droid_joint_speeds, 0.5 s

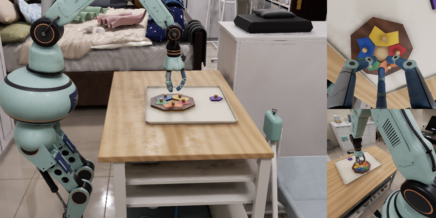R joints 1 36 98 1 37 63, 507 -1 82, 1 1 -100, 44 -90 -1, 25, tips 0 -21 147, 18 10 147, -18 10 147. Torso joints 275. Base. Camera 368 -1632 661, 5 92 -39, 100 -5 1

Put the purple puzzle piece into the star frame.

[-0.05, 0.17, -0.37, -0.04, 0.16, 0.02, 0.82, 0.000, 0.000, 0.000, 0.000, 0.000, 0.000, 0.000, 0.000, 0.000, 0.000, 0.000, 0.000, 0.000]
